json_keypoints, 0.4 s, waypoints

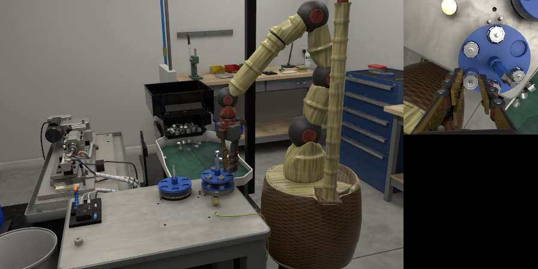R 327 26 109, -1 0 -100, 78 -63 0, 26. Base. Camera 275 1406 690, 11 -95 -31, -99 -10 -4
{"arm": {"points": [327.7, 26.8, 228.6, 309.0, 40.8, 108.6, 344.7, 11.9, 108.5]}, "base": [0.0, 0.0, 0.000]}

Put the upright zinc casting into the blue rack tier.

{"arm": {"points": [326.7, 26.7, 221.7, 318.8, 32.5, 101.7, 334.4, 19.9, 101.7]}, "base": [0.1, 0.2, 0.000]}
